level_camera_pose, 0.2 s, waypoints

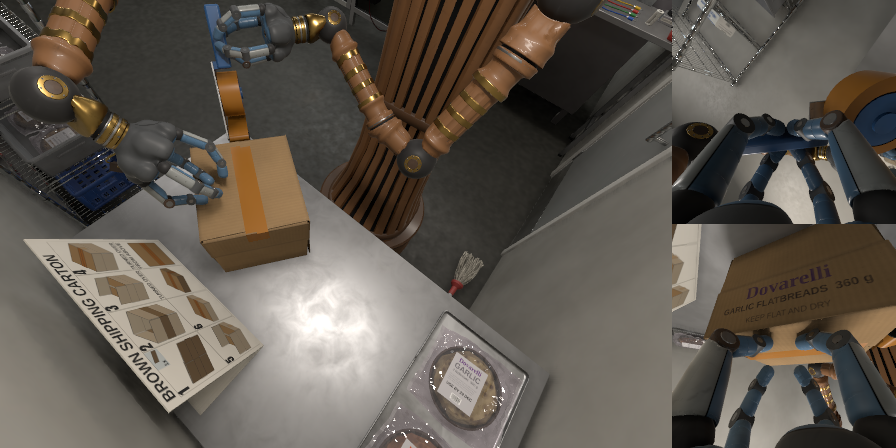R -225 578 371, 66 75 -4, 57 -46 68, 51, tips 0 -35 178, 36 0 179, 0 36 179, -36 0 179. L -237 477 720, -95 2 -32, 2 100 1, 18, tips 0 20 174, 15 3 174, -12 -19 175, -25 -3 177. Base. Camera 1700, 8 89 44, 100 -9 0
R444644343566575496557454568051t500500500i500500500m500500500r500500500 L441619430405502468502600501018t500500500i500500500m500500500r500500500 B500500500

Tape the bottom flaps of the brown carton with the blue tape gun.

R444647343567574497556453568058t500493503i506487502 L442611422405503468496598521004t496479486i475477480m530532475r540521470
